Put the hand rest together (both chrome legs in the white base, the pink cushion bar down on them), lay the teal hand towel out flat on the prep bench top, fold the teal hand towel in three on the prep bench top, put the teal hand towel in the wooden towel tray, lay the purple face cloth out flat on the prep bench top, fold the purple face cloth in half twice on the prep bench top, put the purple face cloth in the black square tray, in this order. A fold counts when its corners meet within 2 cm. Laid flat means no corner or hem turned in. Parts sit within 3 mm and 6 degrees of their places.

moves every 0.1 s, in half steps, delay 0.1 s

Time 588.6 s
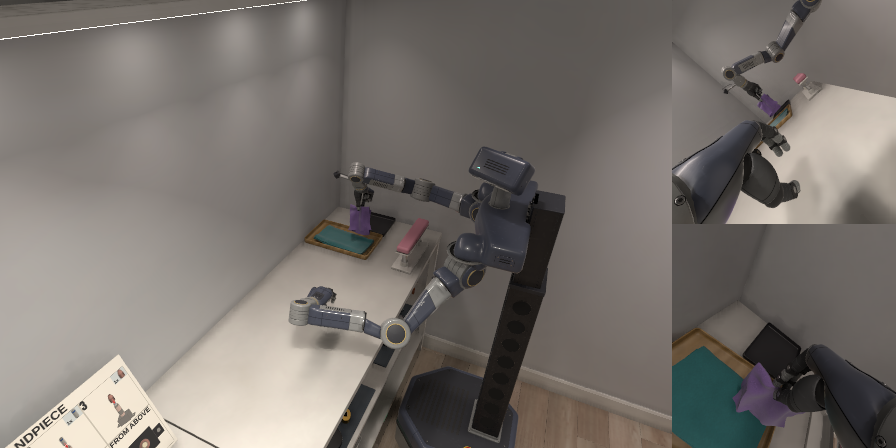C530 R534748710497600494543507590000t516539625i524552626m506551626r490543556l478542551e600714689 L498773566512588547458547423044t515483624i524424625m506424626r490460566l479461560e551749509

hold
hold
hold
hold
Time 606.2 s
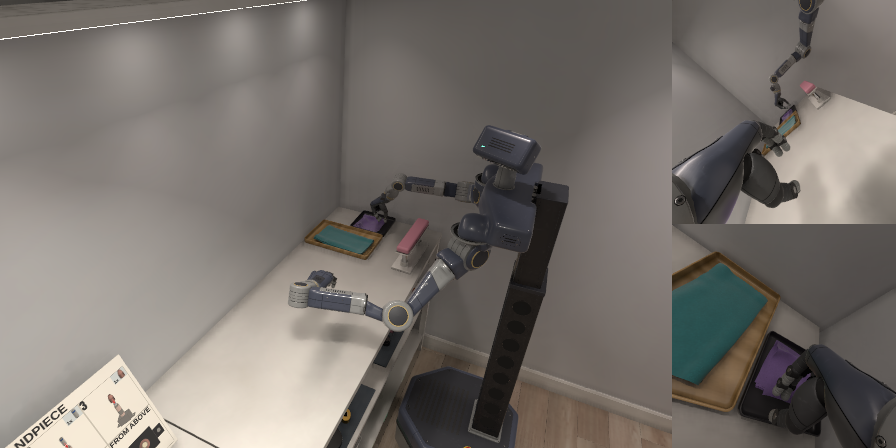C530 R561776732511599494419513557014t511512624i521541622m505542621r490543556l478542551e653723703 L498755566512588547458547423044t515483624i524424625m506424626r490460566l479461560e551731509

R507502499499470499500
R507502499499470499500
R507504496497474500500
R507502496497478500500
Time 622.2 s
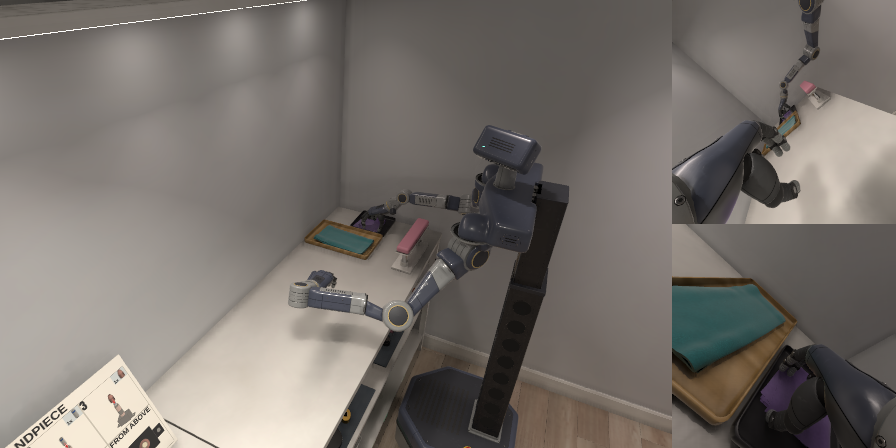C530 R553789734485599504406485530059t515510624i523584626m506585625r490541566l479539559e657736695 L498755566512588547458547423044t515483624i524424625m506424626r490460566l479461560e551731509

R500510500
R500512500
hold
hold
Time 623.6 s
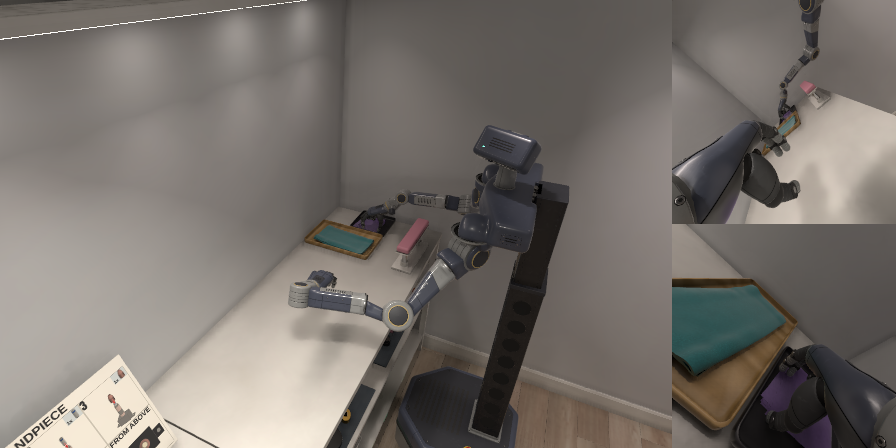C530 R552789733486599504406485530060t514509625i523584626m506585625r490541566l479539559e656736695 L498755566512588547458547423044t515483624i524424625m506424626r490460566l479461560e551731509

R499502493t502502500
R499502493
Rt502501500
hold
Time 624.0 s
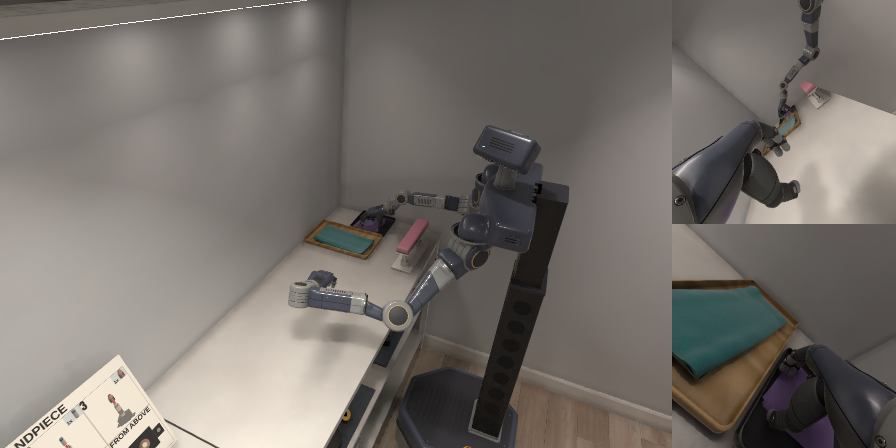C530 R551789732486599504406485530058t514511625i523584626m506585625r490541566l479539559e656736695 L498755566512588547458547423044t515483624i524424625m506424626r490460566l479461560e551731509

R500502497
Rt502500499
Rt502499499
Rt502499500
hold
Rt502498500
R501498499t501498500
R501492499
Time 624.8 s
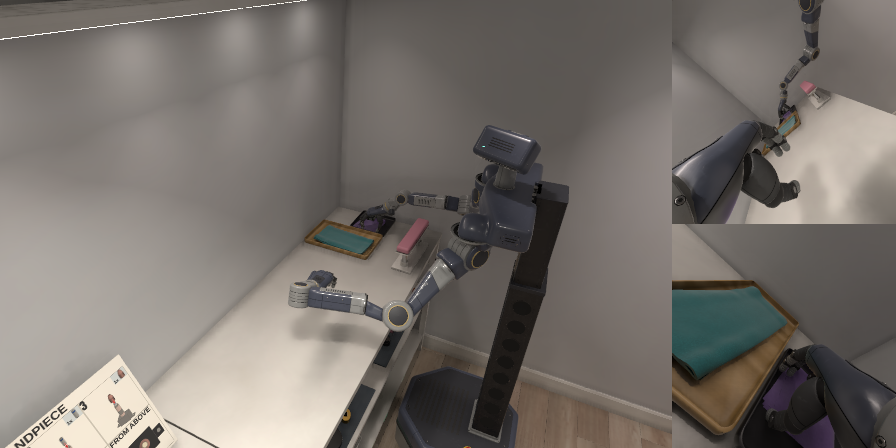C530 R551789732485599504406485530058t516511624i523584626m506585625r490541566l479539559e656736695 L498755566512588547458547423044t515483624i524424625m506424626r490460566l479461560e551731509

R503486500
R504482502501498499500t499499500
R507480502501494499500t499500500
R507482502501488499500
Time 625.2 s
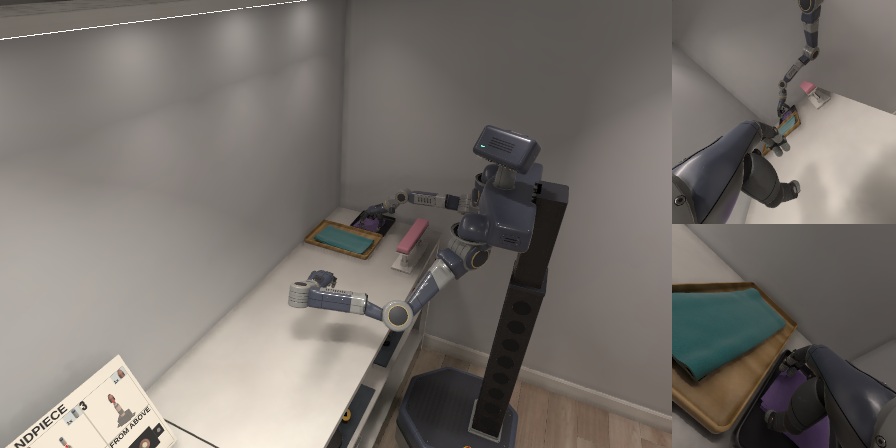C530 R551786732486599505405485529060t516509624i523584626m506585625r490541566l479539559e656735695 L498755566512588547458547423044t515483624i524424625m506424626r490460566l479461560e551731509

R507488502503484494500
R507492499503480494500
R506492497503478494500
R507494499502478493500
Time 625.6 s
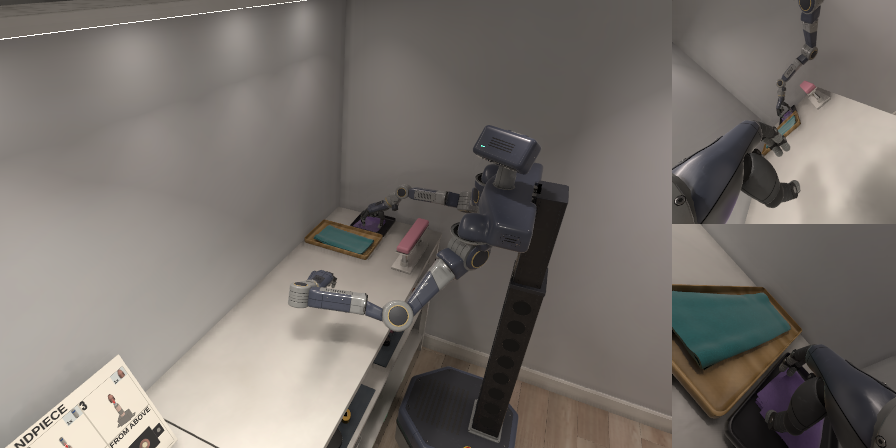C530 R553784733489599505402488516060t516509624i523584626m506585625r490541566l479539559e656733697 L498755566512588547458547423044t515483624i524424625m506424626r490460566l479461560e551731509

R507494499503480492500
R507494499505480493500e489482512
R509494498503478494500
R507492499503478494500
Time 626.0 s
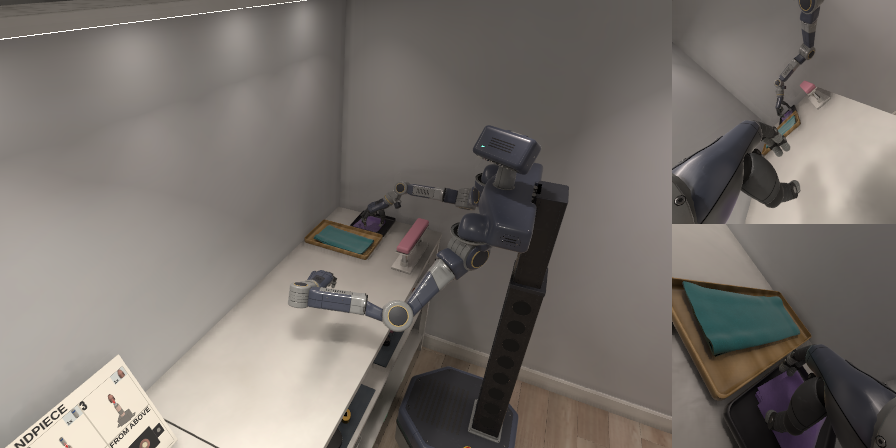C530 R554783733493600506400493500060t516509624i523584626m506585625r490541566l479539559e654730699 L498755566512588547458547423044t515483624i524424625m506424626r490460566l479461560e551731509

R506492497503480494500
R506494497502482493500
R504492499503484494500
R501494499502488496500
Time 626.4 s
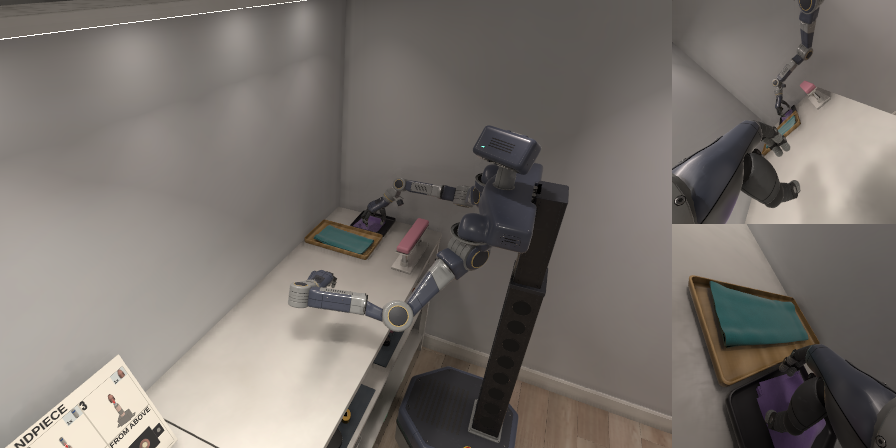C530 R555781733497600508401498484060t516509624i523584626m506585625r490541566l479539559e651727701 L498755566512588547458547423044t515483624i524424625m506424626r490460566l479461560e551731509

R503498497500492497500
R504498499501496499500
hold
R501498499500500500500
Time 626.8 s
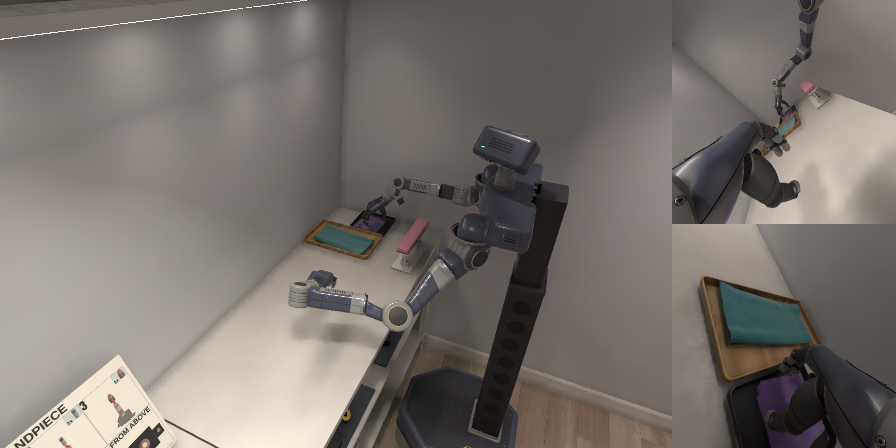C530 R555781732498600509402500479060t516509624i523584626m506585625r490541566l479539559e650726701 L498755566512588547458547423044t515483624i524424625m506424626r490460566l479461560e551731509

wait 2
Rt500499501i500502500m500498500
Rt499494501i498508500m499485494
Rt499486501i494516500m498467477
Rt500482499i494518499m499464460
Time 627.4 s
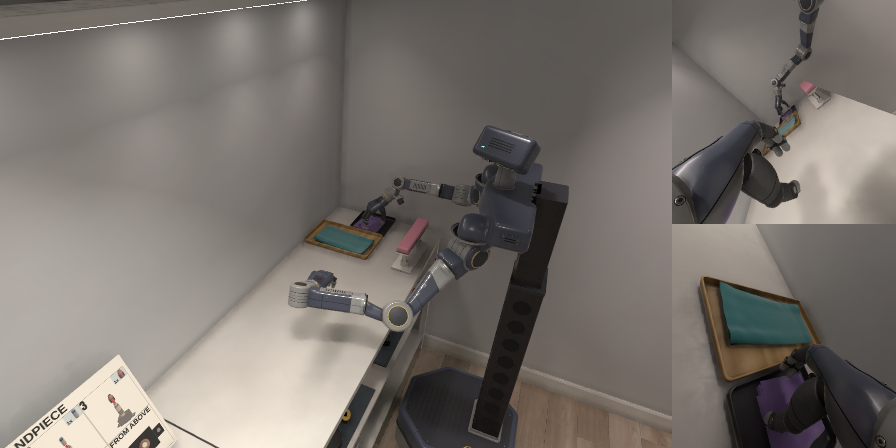C530 R555781732498600508402500479061t515505625i522589626m506575622r490541566l479539559e650726701 L498755566512588547458547423044t515483624i524424625m506424626r490460566l479461560e551731509

Rt500485497i494513497m502476459
Ri497505498
Rt500497499m500499490
Rt500499500m500500496
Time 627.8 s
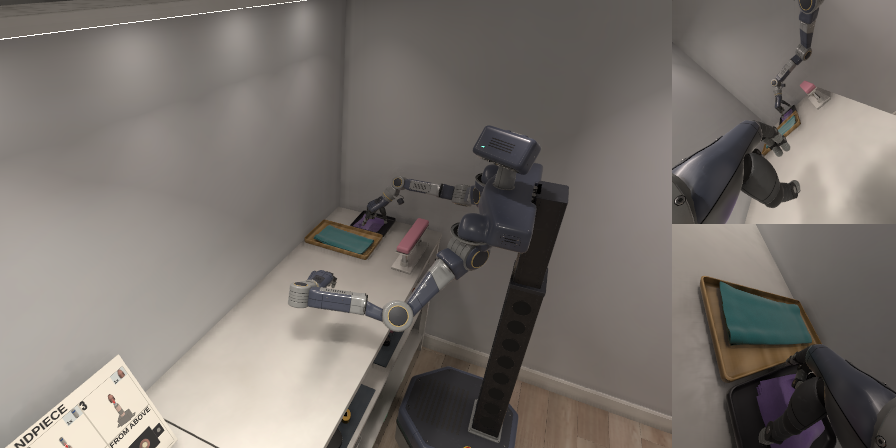C530 R555781732498600508402500479070t515488623i516603625m506543577r490541566l479539559e650726701 L498755566512588547458547423044t515483624i524424625m506424626r490460566l479461560e551731509

hold
hold
hold
R501500499t500507502i499493501
R500502500t500511502i499488501
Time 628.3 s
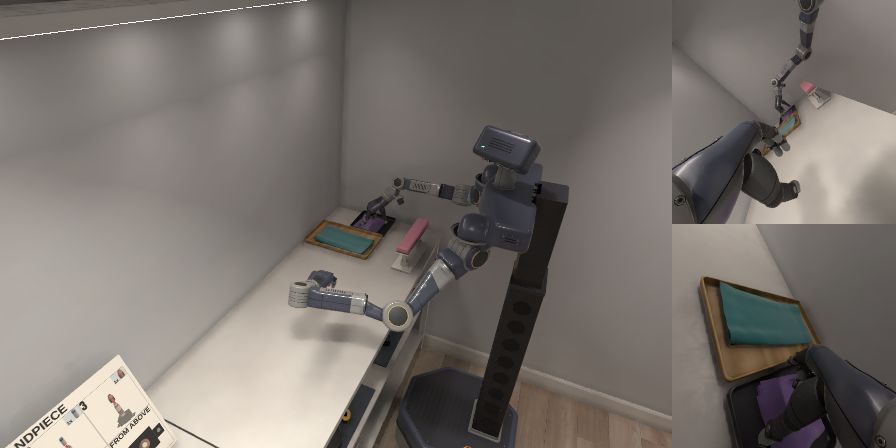C530 R555781732498600508402500479070t515488623i516603625m506544575r490541566l479539559e650726701 L498755566512588547458547423044t515483624i524424625m506424626r490460566l479461560e551731509

Rt500511501i500489500
Rt500511500
R503502497t500509499i500493499
R503504497500500503500t500510500i500489500
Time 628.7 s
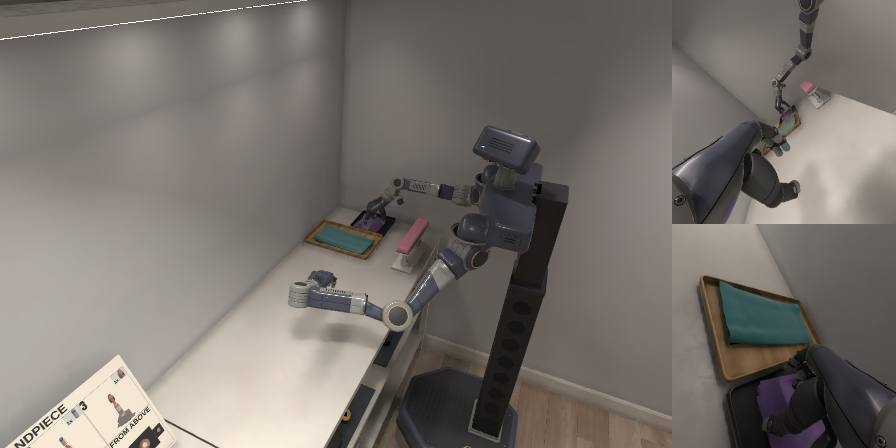C530 R555782732498600508402500479049t515502625i515590625m506544575r490541566l479539559e649726701 L498755566512588547458547423044t515483624i524424625m506424626r490460566l479461560e551731509

R501506499t500511500i500488500
R500508497t500511500i500488500
R500510497t500510500i500488500
R500510497t500509500i500488500
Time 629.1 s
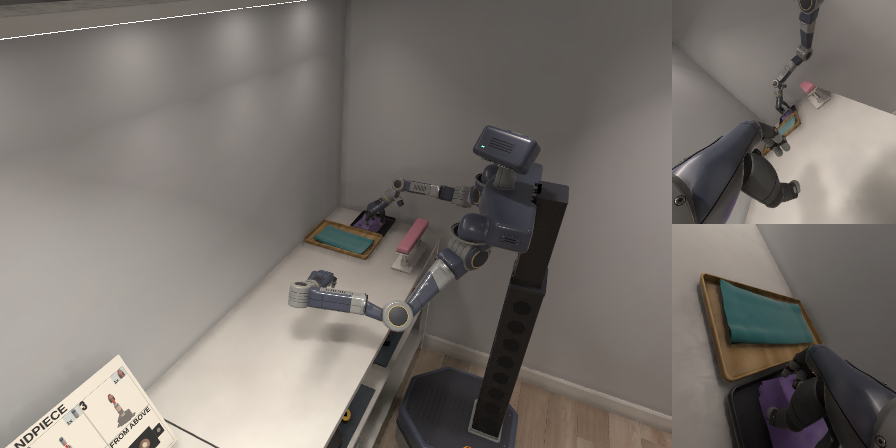C530 R555783732497600508402499479029t515515625i515575625m506544575r490541566l479539559e650727700 L498755566512588547458547423044t515483624i524424625m506424626r490460566l479461560e551731509

R500508497t500509500i500495500
R501508499500500503500t500510500i500495500
R501508499t500503499i500494499m500500499
R501506499500500500500t501510497i502484496m500500497r500500498l500500498
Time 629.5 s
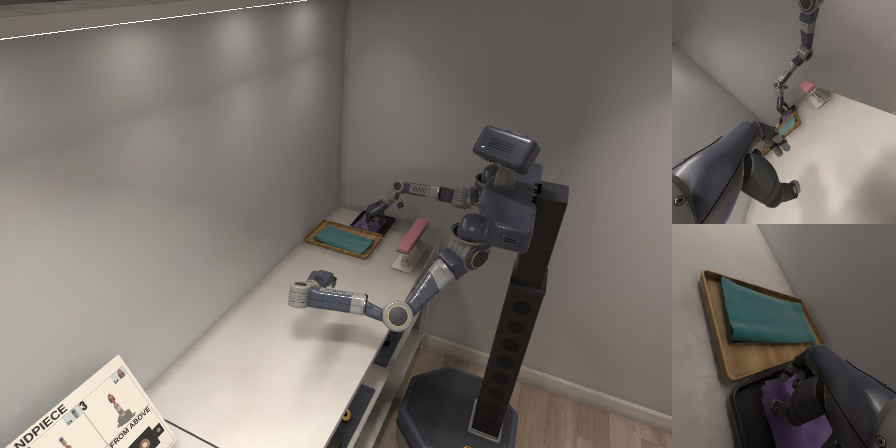C530 R555786732496600508402498479014t515526625i515566626m506544575r490541566l479539559e649729700 L498755566512588547458547423044t515483624i524424625m506424626r490460566l479461560e551731509

R500504497t500502499i500498499m500500499r500499500l500499500
Rt501511498i501493498m500500499r500500499l500500499
R503500497t500498501i499508502m500500502r500500501l500500501
Rt500502500i500498500m500500501
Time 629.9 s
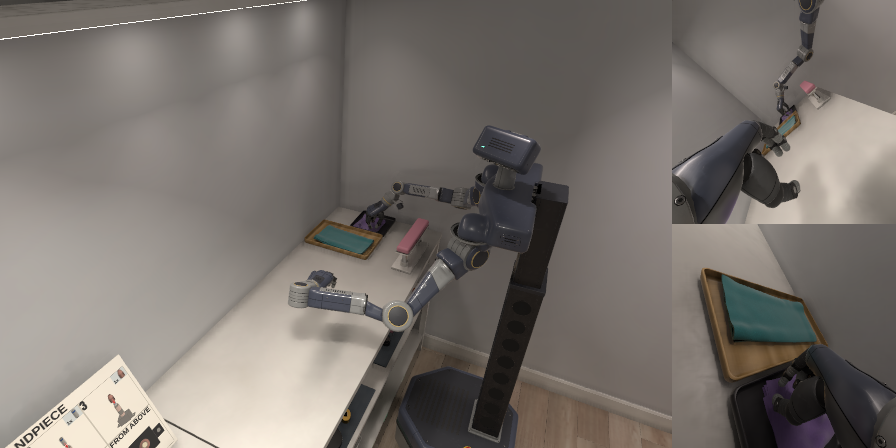C530 R555787732497600508402498479002t516534623i516557623m506544573r490540565l479539558e649729699 L498755566512588547458547423044t515483624i524424625m506424626r490460566l479461560e551731509

Rt499496502i499507502l500500501
Ri499504501
Rt499495501i499507501
Rt500496500
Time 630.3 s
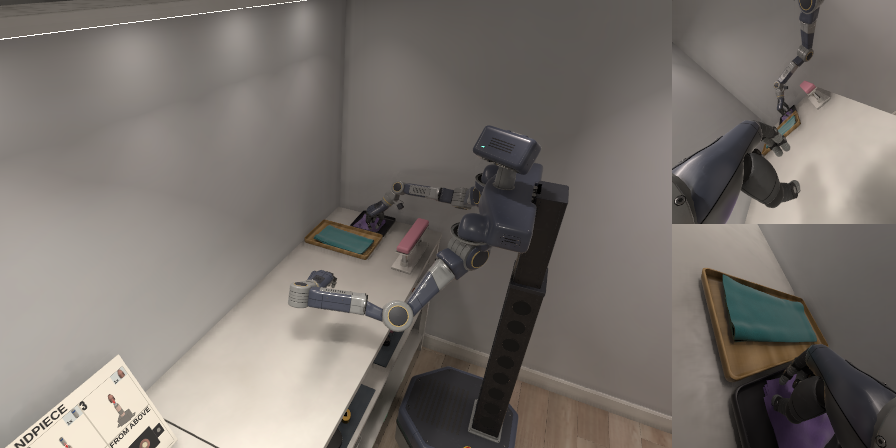C530 R555787732497600508402498479008t515530625i515563625m506544574r490541566l479539559e649729699 L498755566512588547458547423044t515483624i524424625m506424626r490460566l479461560e551731509

R501500499500500497500i500503500
R501500499502500496500
R500500497502500496500
R500500497502500493500
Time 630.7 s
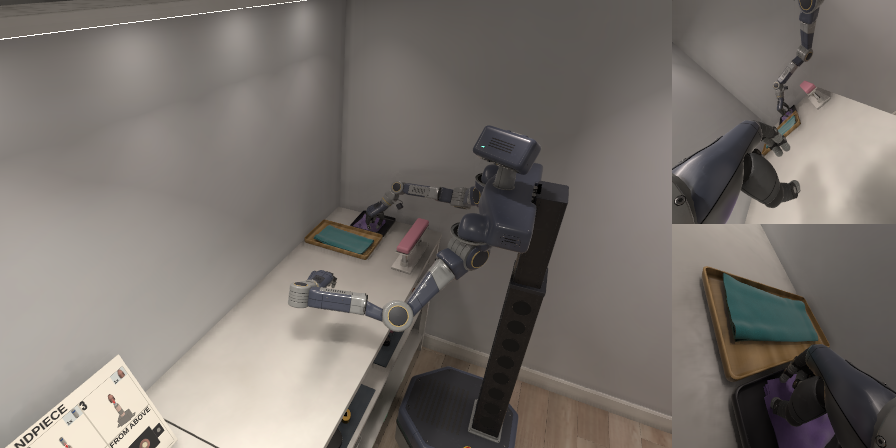C530 R555787732499600509402501479013t515527624i515566625m506544574r490541566l479539559e649729700 L498755566512588547458547423044t515483624i524424625m506424626r490460566l479461560e551731509

R499500499502500490500
R497502497502500493500
R499504499502500496500
R500506500
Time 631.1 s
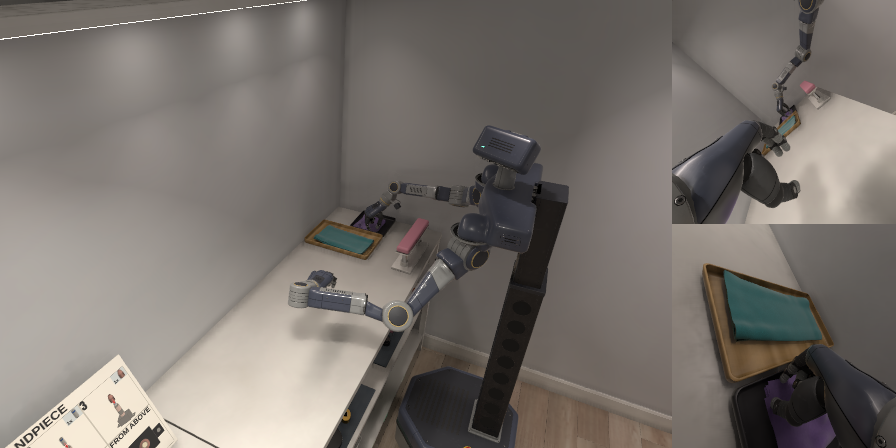C530 R554788731504599510402506479013t515527624i515566625m506544574r490541566l479539559e646727700 L498755566512588547458547423044t515483624i524424625m506424626r490460566l479461560e551731509

R503506500
R501506499e493496501
R501506499
R501504499500500500500
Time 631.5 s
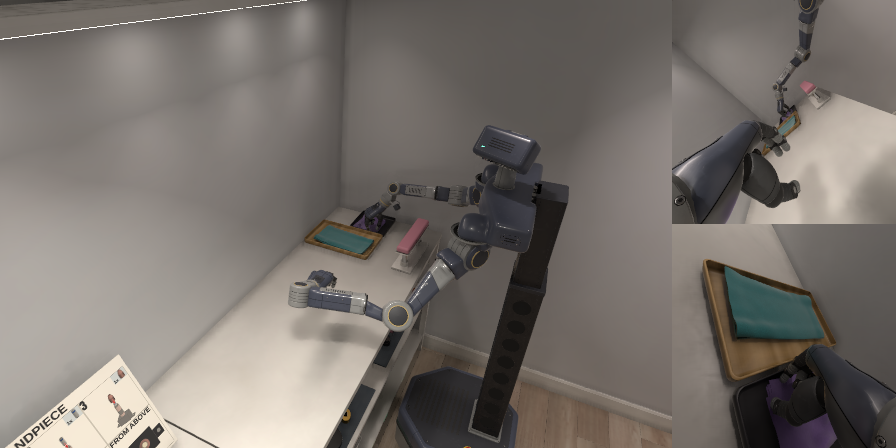C530 R554789732505599510402507479013t515527624i515566625m506544574r490541566l479539559e645727700 L498755566512588547458547423044t515483624i524424625m506424626r490460566l479461560e551731509

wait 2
R503502497t500503500i500498500
Rt500505499i500497499
R501502499t501509498i501492498m500500497r500500497l500500498
Rt501511497i502490497l501500497
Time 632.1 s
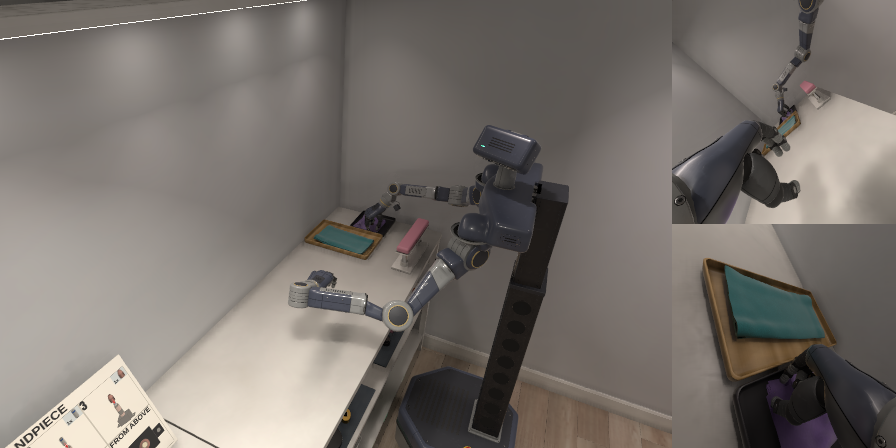C530 R554790731505599510402507479010t515529624i515565625m506544574r490541566l479539559e645727700 L498755566512588547458547423044t515483624i524424625m506424626r490460566l479461560e551731509

Rt501507498i501494498m500500497
Rt500501500i500500501m500500497r500500497l501501497
Rt499496502i499504502m500500497
Rt499497501m500500497r500500497
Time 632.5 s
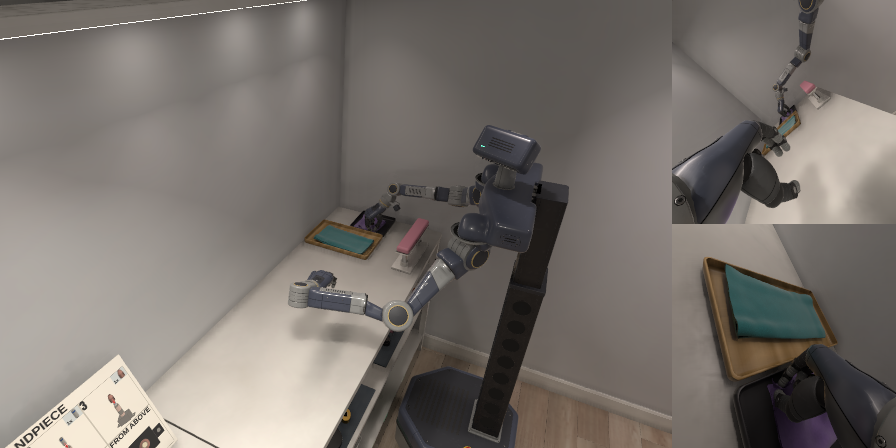C530 R554790731505599510402507479000t516537622i517557623m506544570r490541562l479539556e645727700 L498755566512588547458547423044t515483624i524424625m506424626r490460566l479461560e551731509

Rt499499501i499501501r499501498l499500499
Rt500501500
Rr500501500
Rt500501500m500500501
Rr500500501l501500501
R503498500t500499500i500501500m500500502r500499502l501500502
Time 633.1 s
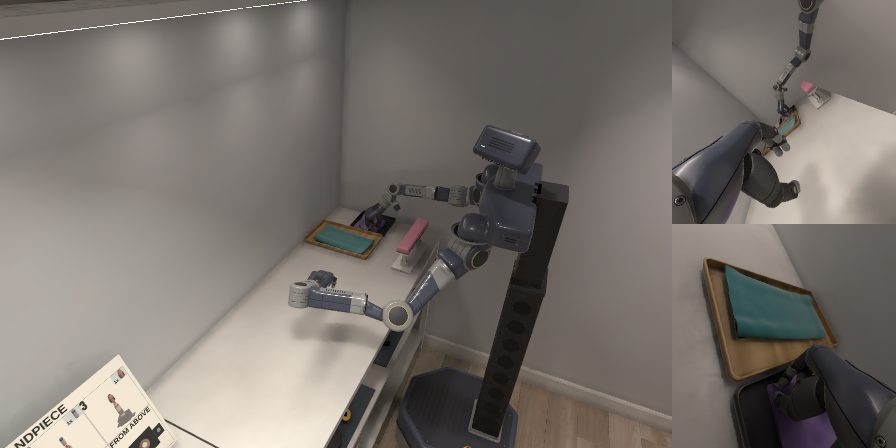C530 R554790731505599510402507479000t515536623i516558624m507544568r490542560l478540554e645727700 L498755566512588547458547423044t515483624i524424625m506424626r490460566l479461560e551731509

R503494500m500500502
R503488500t500499501i500502501m500500503r500500502l500500502
R504482499r500500502
R504478499
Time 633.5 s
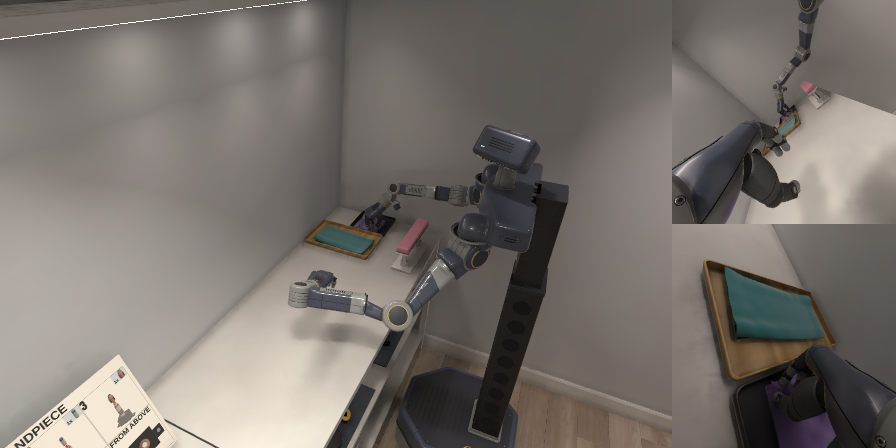C530 R554788731505599510402507479002t515535624i516560625m507543570r490541562l479540557e645726701 L498755566512588547458547423044t515483624i524424625m506424626r490460566l479461560e551731509

R501476499t500495500i499503500m500500502r500499503l500499503
R500478500r500500502
R500478500i499503500m500500502r500500502
R500480500m500500502
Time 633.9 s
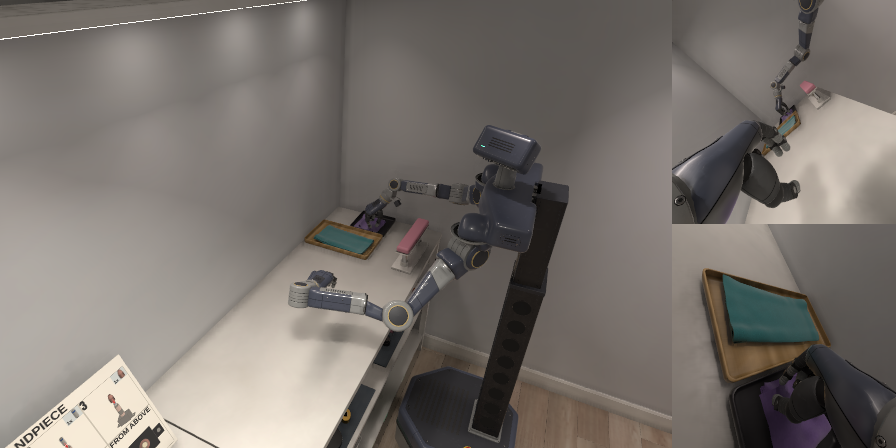C530 R555784731505599510402507479007t515531624i515563625m507543573r490540565l479539559e646725701 L498755566512588547458547423044t515483624i524424625m506424626r490460566l479461560e551731509

R500484497i500501500
hold
hold
hold
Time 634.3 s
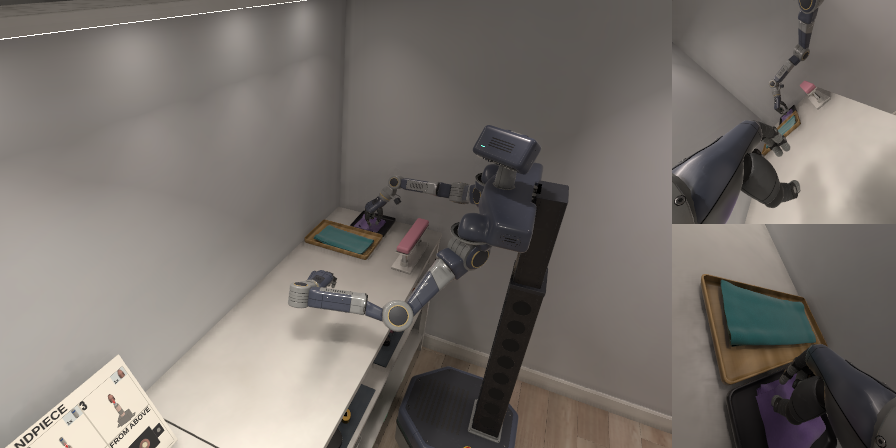C530 R554781731505599510402507479009t515530624i515564625m507543574r490540566l479539560e646724702 L498755566512588547458547423044t515483624i524424625m506424626r490460566l479461560e551731509

R500498500500504500500
R500498500500508500500
R499496501499512501500
R499496501497518500500
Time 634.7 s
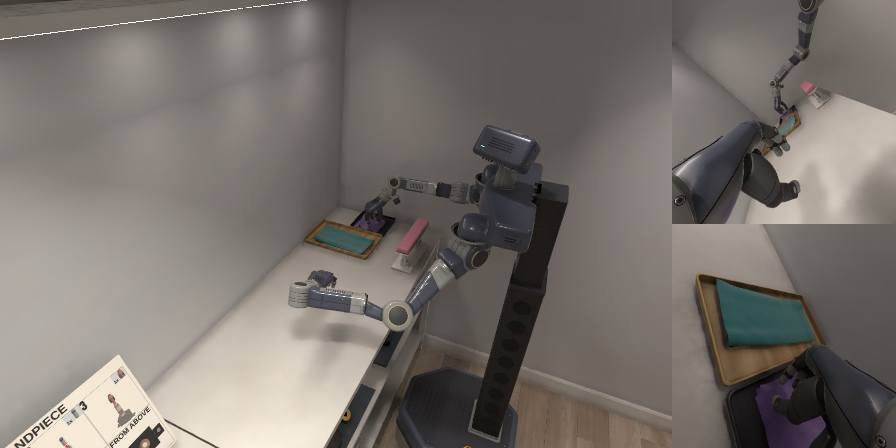C530 R554781732505599509402507483009t515530624i515564625m507543574r490540566l479539560e647724702 L498755566512588547458547423044t515483624i524424625m506424626r490460566l479461560e551731509

R496494501497524500500e501490504
R496494501497528500500
R497494503499530499500
R496494504497530500500
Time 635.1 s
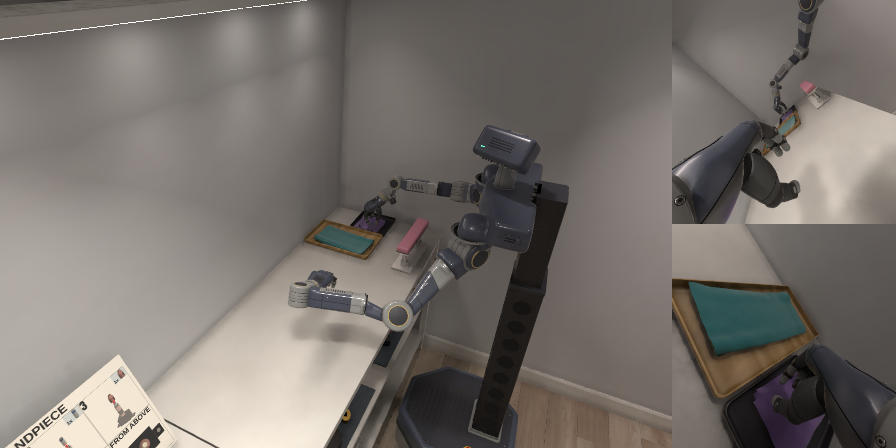C530 R553780732507600506400507502009t515530624i515564625m507543574r490540566l479539560e647722703 L498755566512588547458547423044t515483624i524424625m506424626r490460566l479461560e551731509

R497494506497530500500
R497494503497528500500
R497494503499528501500
R496496504499530501500
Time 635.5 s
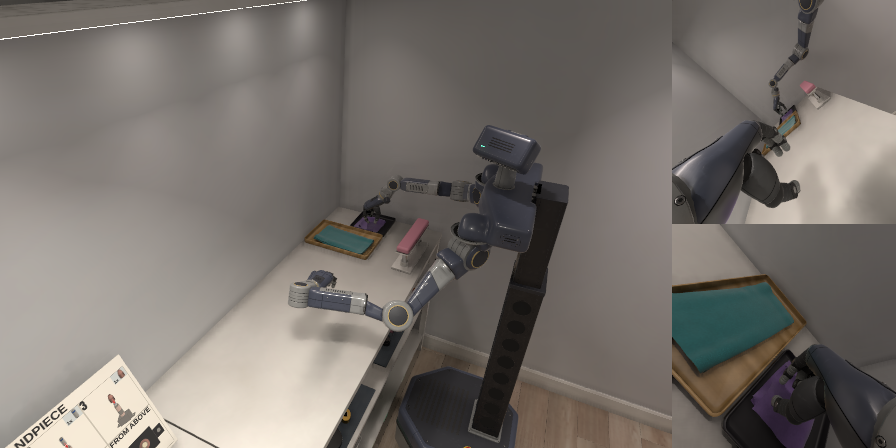C530 R552779733508600502403508524009t515530624i515564625m507543574r490540566l479539560e647722703 L498755566512588547458547423044t515483624i524424625m506424626r490460566l479461560e551731509

R494496503497530500500e487488504
R494494503499528499500
R494494503499528499500
R496494501497530500500
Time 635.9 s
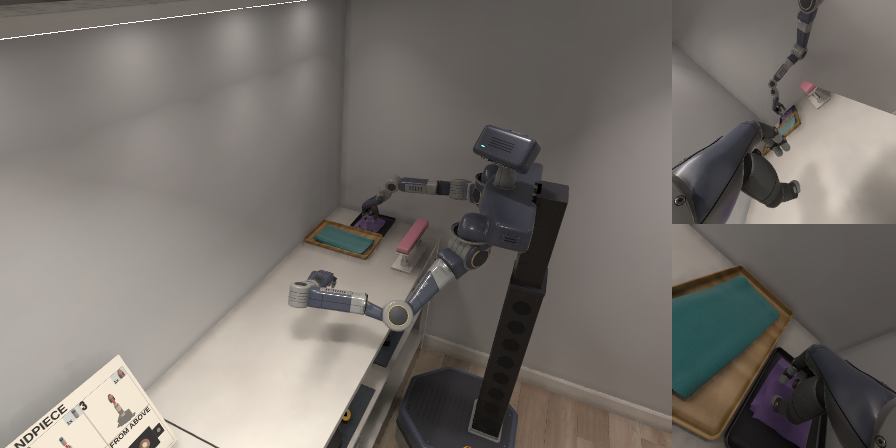C530 R550778734509600499411508545009t515530624i515564625m507543574r490540566l479539560e646720704 L498755566512588547458547423044t515483624i524424625m506424626r490460566l479461560e551731509

R497494503497530500500
R499494501497528500500
R500494503497526500500
R498494504497522500500
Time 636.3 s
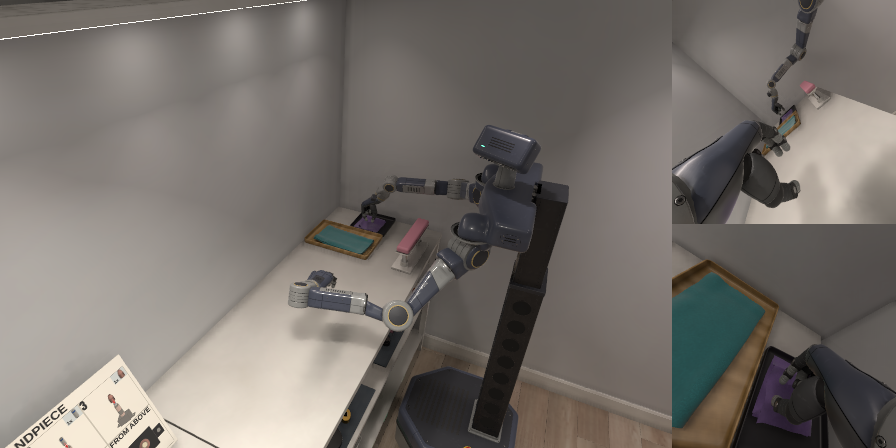C530 R549777734508600494423510563009t515530624i515564625m507543574r490540566l479539560e643719703 L498755566512588547458547423044t515483624i524424625m506424626r490460566l479461560e551731509

R499496501499516499500
R499498499500510500500
hold
hold
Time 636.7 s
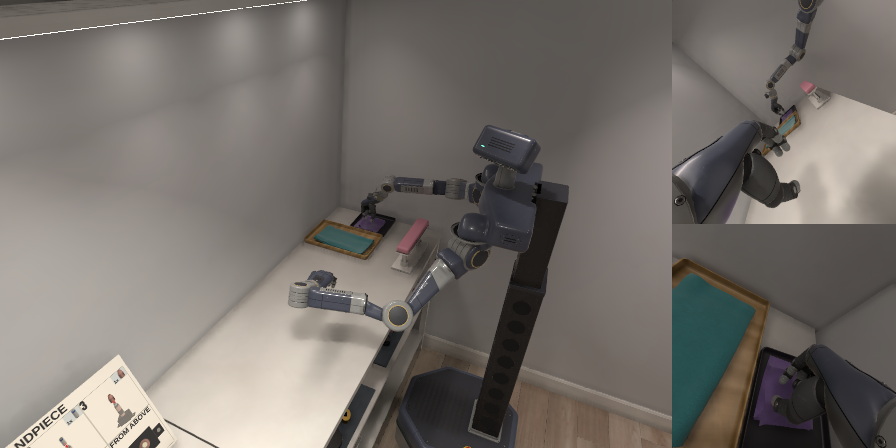C530 R549777735507599492431511571009t515530624i515564625m507543574r490540566l479539560e641719703 L498755566512588547458547423044t515483624i524424625m506424626r490460566l479461560e551731509

hold
R503502500t500493500i500508500
R504504499
R504508496501500501500t500494500
R503512494504498504500
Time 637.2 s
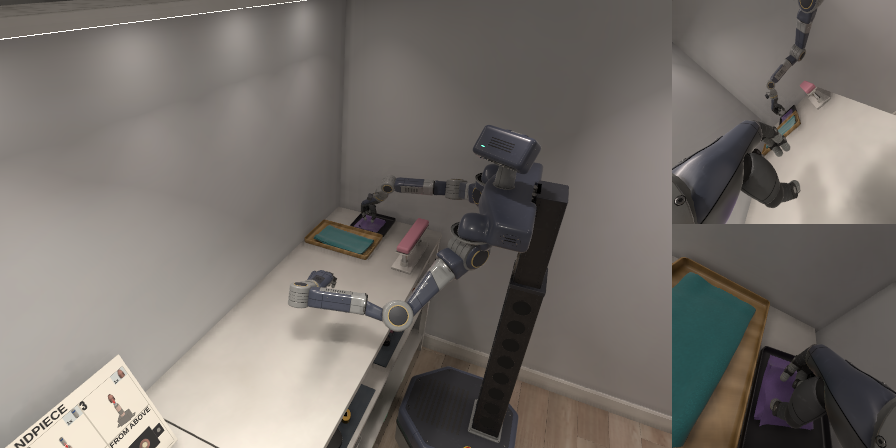C530 R549778735507599493431510571018t515524624i515570625m507543574r490540566l479539560e641719703 L498755566512588547458547423044t515483624i524424625m506424626r490460566l479461560e551731509

R503514494504498504500e508506500
R504516496504498504500
R504518496504498504500
R505520493504498504500
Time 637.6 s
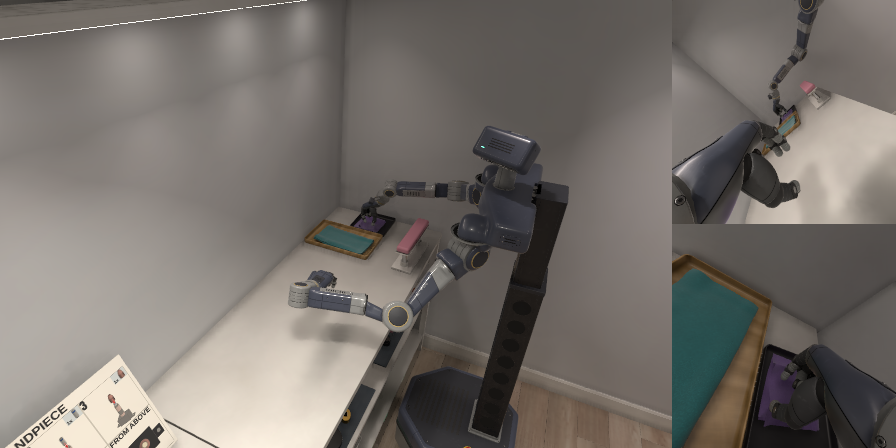C530 R549782734504600496429506570020t515523624i515572625m507543574r490540566l479539560e643721703 L498755566512588547458547423044t515483624i524424625m506424626r490460566l479461560e551732509

R505518493504498504500
R503514494504498504500
R504508496
R503504497501498501500
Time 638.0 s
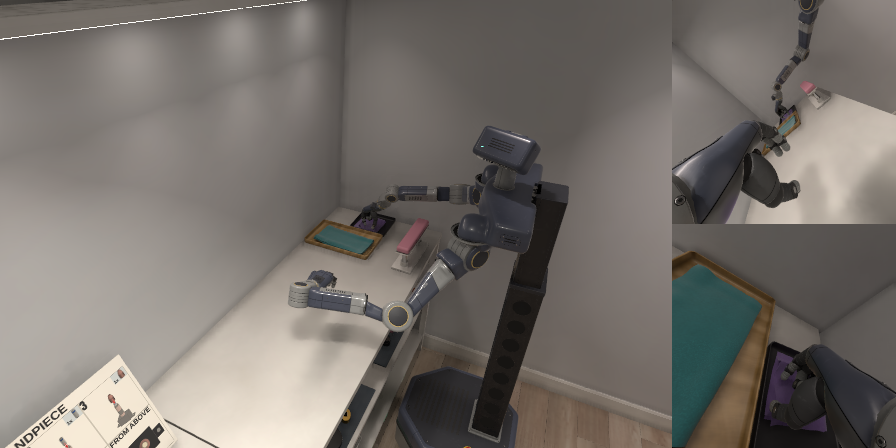C530 R549785733501600499428502570020t515523624i515572625m507543574r490540566l479539560e646725702 L498755566512588547458547423044t515483624i524424625m506424626r490460566l479461560e551732509

hold
hold
hold
R500502500501500501500
R500506500
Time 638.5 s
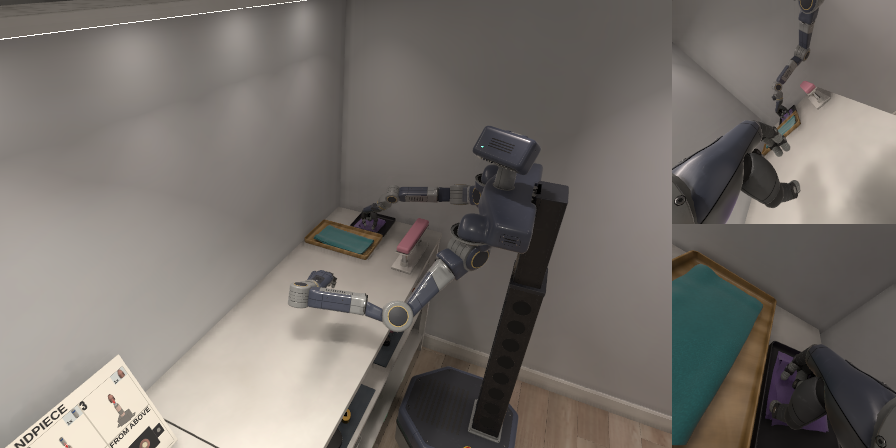C530 R549786733501600499428501569020t515523624i515572625m507543574r490540566l479539560e646725701 L498755566512588547458547423044t515483624i524424625m506424626r490460566l479461560e551732509

R501508499501500501500
R501508499503500503500
R503508500
R501508499
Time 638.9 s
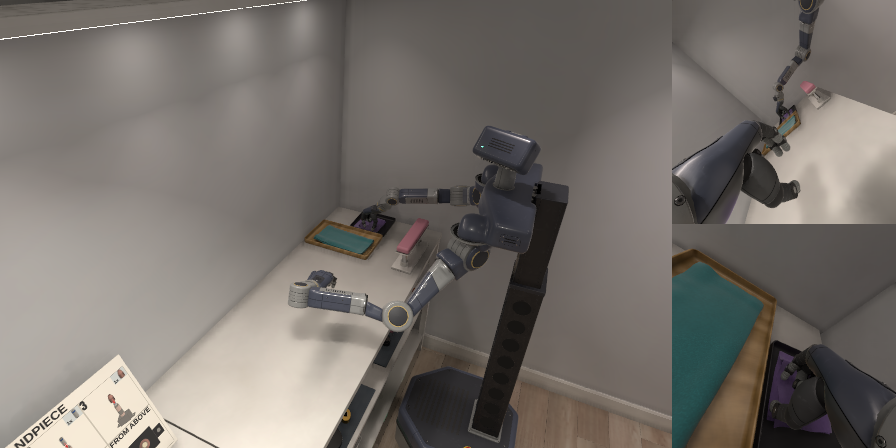C530 R549788733499600501428499569020t515523624i515572625m507543574r490540566l479539560e646727701 L498755566512588547458547423044t515483624i524424625m506424626r490460566l479461560e551732509

R501506499
R501506499
R501504501
R503502500
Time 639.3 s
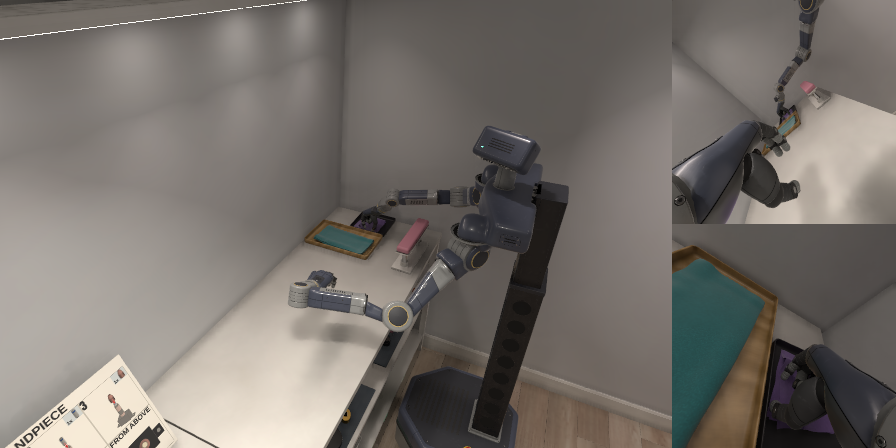C530 R549790733499600501428499569020t515523624i515571625m507543574r490540566l479539560e646727700 L498755566512588547458547423044t515483624i524424625m506424626r490460566l479461560e551732509

R503502500
hold
hold
R503500500i499500500
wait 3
R501502499
hold
hold
Rt500498500i500502500
Rt500493500i500507500
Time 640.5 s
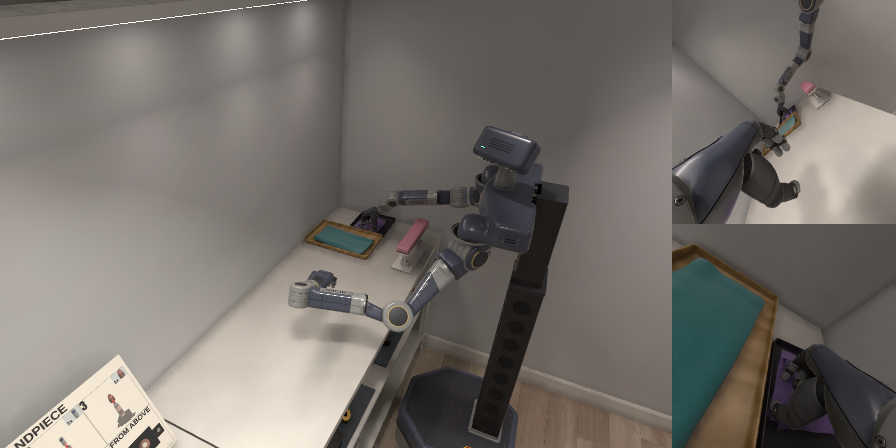C530 R549790733499600501428499569020t515523624i515571625m507543574r490540566l479539560e646728700 L498755566512588547458547423044t515483624i524424625m506424626r490460566l479461560e551732509

Rt500492500i500508500
Rt500493500i500508500
Rt500495501
hold
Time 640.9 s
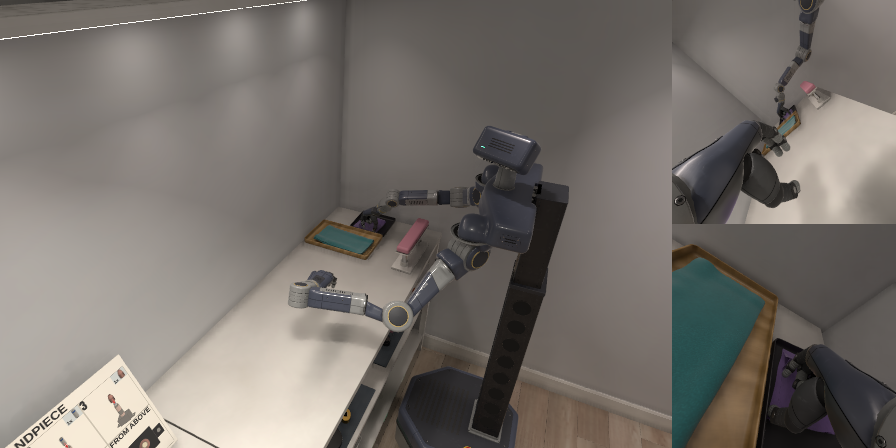C530 R549790733499600501428499569030t515516624i515578625m507543574r490540566l479539560e646728700 L498755566512588547458547423044t515483624i524424625m506424626r490460566l479461560e551732509

Ri501503501
Rt501507499i501495500m500500499l500500499
Rt501515498i501486499m500500497r500500497l501500498
Rt502524495i502477496l501500497
Rt501520495i502480495m500500497r500500497
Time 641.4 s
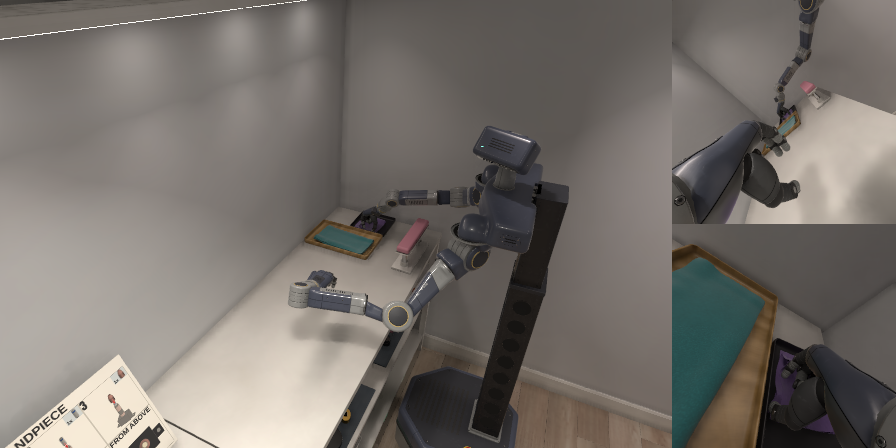C530 R549790733499600501428499569018t516524624i516571625m507544572r490540564l479539558e646728700 L498755566512588547458547423044t515483624i524424625m506424626r490460566l479461560e551732509

Rt500509498i501491498m500500497r500500497l501500497
Rt500500501i500500501m500500497r500500497
Rt499496502i499504502m500500497r500500497l500500498
Rt500496502i499504502m500500497r500500497l500500498
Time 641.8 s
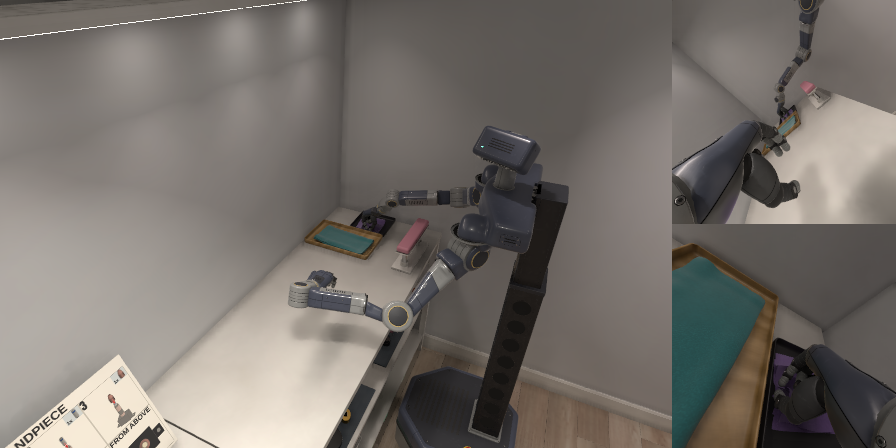C530 R549790733499600501428499569000t516537621i517558623m507544569r490540561l480539555e646728700 L498755566512588547458547423044t515483624i524424625m506424626r490460566l479461560e551732509

Rm500500497r500501498l500501498
Rt500498501i499503501m500501499l500501499
Rt499498501i499503501m500500501r499501501l500501501
Rm500500503r499500502l500500502
Rt499498501i499503501m499500503r500500503l500500503
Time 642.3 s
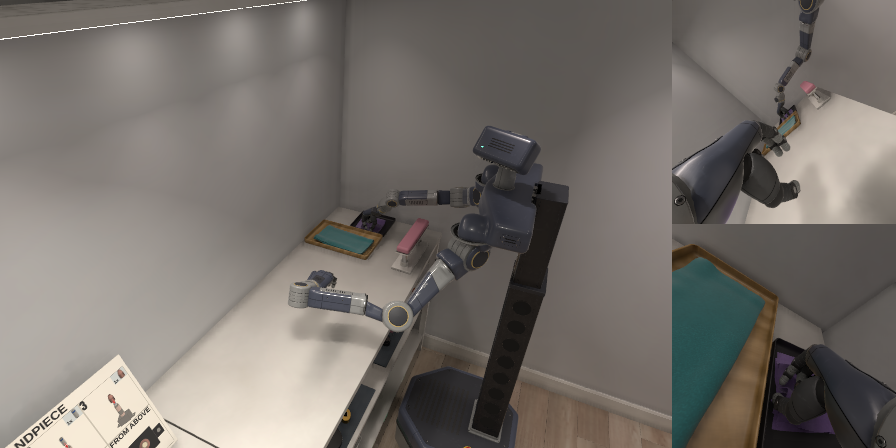C530 R549790733499600501428499569005t516533623i516561624m507544566r490541559l479540553e646728700 L498755566512588547458547423044t515483624i524424625m506424626r490460566l479461560e551732509

Rm499500503r500500503
Rm500500503l500500502
Rr500500502
Rm500500502l500499501
hold
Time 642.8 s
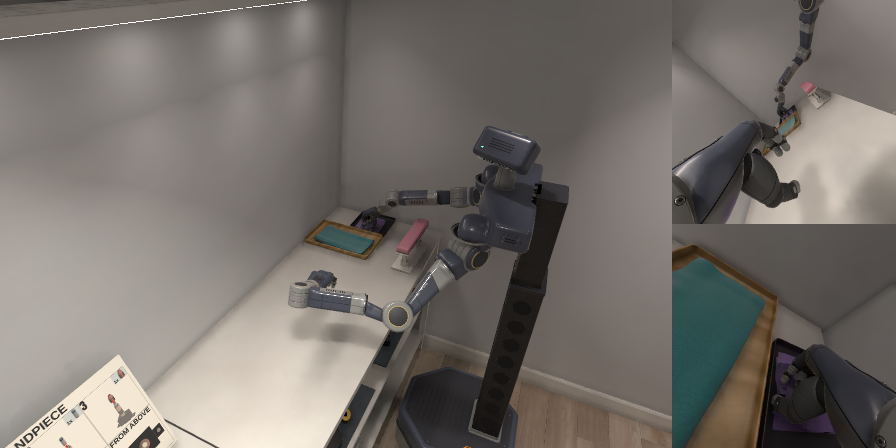C530 R549790733499600501428499569007t515531624i515563624m507544571r490541563l478540557e646728700 L498755566512588547458547423044t515483624i524424625m506424626r490460566l479461560e551732509

Rr500499501l500500501
Rm500500501
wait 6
R500498500
hold
hold
hold
hold
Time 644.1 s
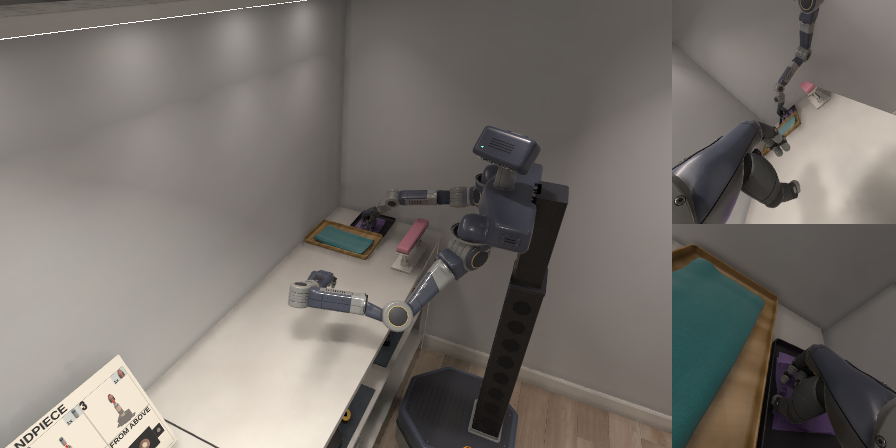C530 R549790733499600501428499569008t515531624i515564625m506543572r490540564l478540558e646728700 L498755566512588547458547423044t515483624i524424625m506424626r490460566l479461560e551732509

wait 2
Rt500498500i500502500m500500501r500500501
Rt500493501i500507501l501500501
Rt500487501i500513501m500500502r500500501
Rt500486500i499513501r500500501
Rt500489499i499511500
Rt500495499i500508499
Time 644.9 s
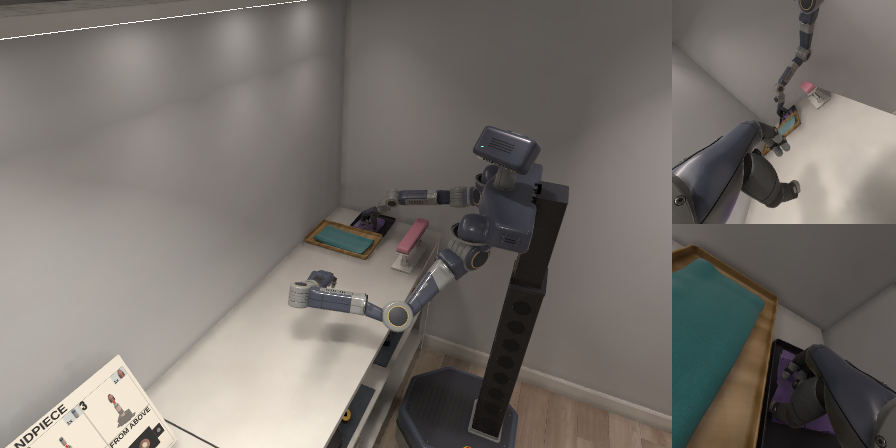C530 R549790733499600501428499569024t515520625i515574626m507543574r490540565l479540559e646728700 L498755566512588547458547423044t515483624i524424625m506424626r490460566l479461560e551732509

hold
hold
Ri500501500
Rt500502500
